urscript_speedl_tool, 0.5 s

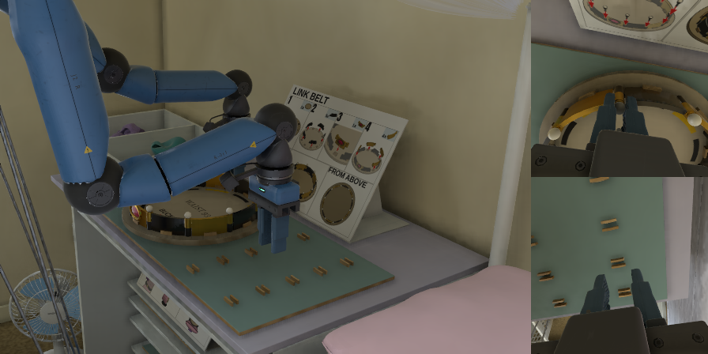R 24 535 1113, 0 100 0, 56 0 -83, 30. L -61 572 1591, 0 100 0, 57 0 -82, 13. Base. Camera 648, 1 34 94, 100 -2 0

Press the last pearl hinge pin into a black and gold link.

speedl(in_tool([0.000, 0.000, 0.000, 0.00, 0.00, 0.00]), a=5) # right
rq_move(174) # right
speedl(in_tool([0.007, 0.000, -0.013, 0.00, 0.01, 0.00]), a=5) # left
rq_move(254) # left
set_base([0.000, 0.000, 0.000])
